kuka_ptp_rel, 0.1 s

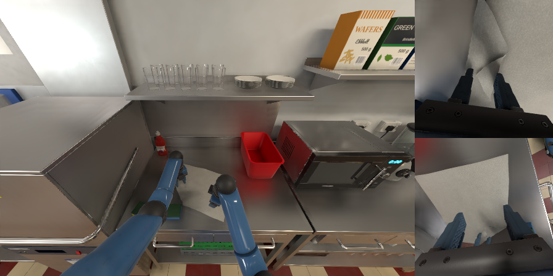R joints -23 15 116 0 -110 -47, 516 -33 126, 34 14 -93, -89 37 -27, 70. L joints -3 45 49 0 -94 -145, 680 180 23, 0 0 -100, 53 -85 0, 39. Torso joints 730. Camera 118 1 774, 82 1 -58, 1 -100 0

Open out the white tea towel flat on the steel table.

L: PTP_REL {A1 0.09, A2 -0.11, A3 0.04, A4 0.01, A5 0.08, A6 -0.09}
